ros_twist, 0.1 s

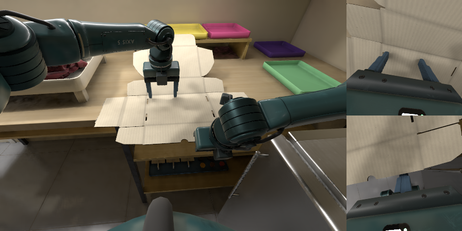R 370 -127 -18, 42 1 -91, 0 -100 0, 0. L 587 -1 24, 17 0 -99, 0 -100 0, 80. Base. Head -4 42. Camera 113 -6 343, 74 -5 -67, -7 -100 0

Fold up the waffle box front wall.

right_twist: {linear: {x: 0.000, y: 0.000, z: 0.000}, angular: {x: 0.00, y: 0.00, z: 0.00}}
right_gripper: {position: 0.000}
left_twist: {linear: {x: 0.000, y: 0.001, z: -0.030}, angular: {x: 0.00, y: 0.00, z: 0.00}}
left_gripper: {position: 0.090}
cmd_vel: {linear: {x: 0.000, y: 0.000}, angular: {z: 0.00}}
head: {pan: 0.00, tilt: 0.00}
